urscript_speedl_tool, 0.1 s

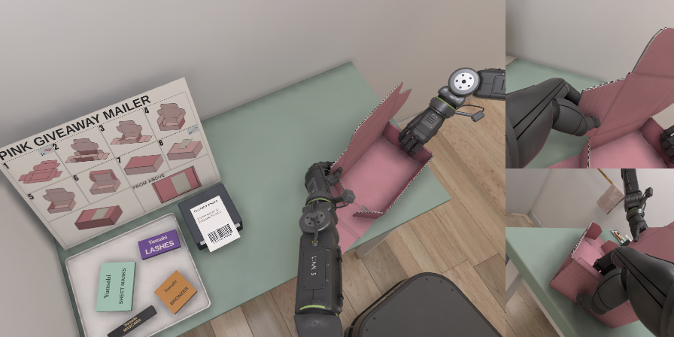R 416 923 472, -16 97 -16, -69 -23 -68, 11, tips 13 23 103, 18 48 104, 3 43 105, -10 45 102, -24 46 92. L 194 843 383, 69 50 53, 63 -5 -78, 0, tips 13 -33 104, 18 -43 106, 4 -43 105, -11 -41 102, -23 -41 92. Base. Camera 1738, 0 91 41, 100 0 0

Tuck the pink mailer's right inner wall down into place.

speedl(in_tool([0.000, -0.009, -0.003, 0.00, 0.00, 0.00]), a=5) # right
rq_move(255) # right
set_thumb([0.000, 0.000, 0.000]) # right
set_index([0.000, 0.000, 0.000]) # right
set_middle([0.000, 0.000, 0.000]) # right
set_ring([0.000, 0.000, 0.000]) # right
set_little([0.000, 0.000, 0.000]) # right
speedl(in_tool([0.000, 0.000, 0.000, 0.00, 0.00, 0.00]), a=5) # left
rq_move(255) # left
set_thumb([0.000, 0.000, 0.000]) # left
set_index([0.000, 0.000, 0.000]) # left
set_middle([0.000, 0.000, 0.000]) # left
set_ring([0.000, 0.000, 0.000]) # left
set_little([0.000, 0.000, 0.000]) # left
set_base([0.000, 0.000, 0.00])
